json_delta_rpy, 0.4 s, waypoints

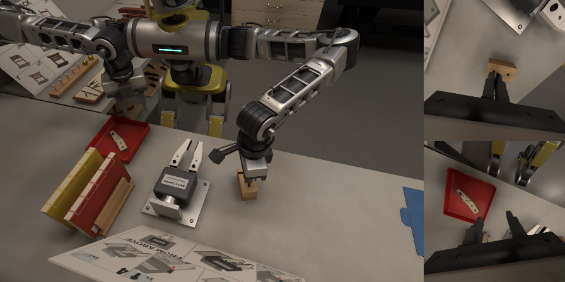R 291 -77 151, 0 -1 -100, -46 89 0, 50. L 448 283 100, -1 0 -100, -96 -27 1, 4. Base. Camera 774 269 638, -62 -14 -77, -18 98 -4

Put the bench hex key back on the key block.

{"right": {"position": {"x": -0.1, "y": 0.0, "z": 0.0}, "grip": 0.45}, "left": {"position": {"x": -0.5, "y": 0.1, "z": -21.2}, "grip": 0.00}}
